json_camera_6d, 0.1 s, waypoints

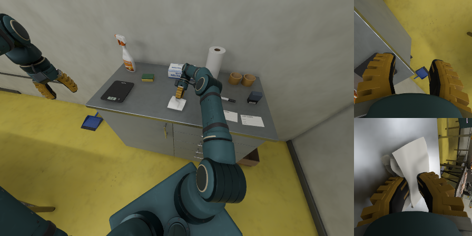R 14 -141 818, -31 95 5, -23 -2 -97, 15. L -444 -103 463, 0 59 80, -84 43 -32, 51. Camera 607, 0 -60 -80
{"right": {"position": [0.014, -0.141, 0.818], "rotation": [0.920, 0.317, -0.230, -0.235, -0.024, -0.972], "gripper": 0.015}, "left": {"position": [-0.444, -0.103, 0.463], "rotation": [0.536, 0.678, -0.503, -0.844, 0.433, -0.316], "gripper": 0.051}}

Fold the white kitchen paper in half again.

{"right": {"position": [0.017, -0.160, 0.805], "rotation": [0.877, 0.380, -0.295, -0.388, 0.198, -0.900], "gripper": 0.028}, "left": {"position": [-0.444, -0.103, 0.462], "rotation": [0.531, 0.681, -0.505, -0.848, 0.427, -0.314], "gripper": 0.049}}
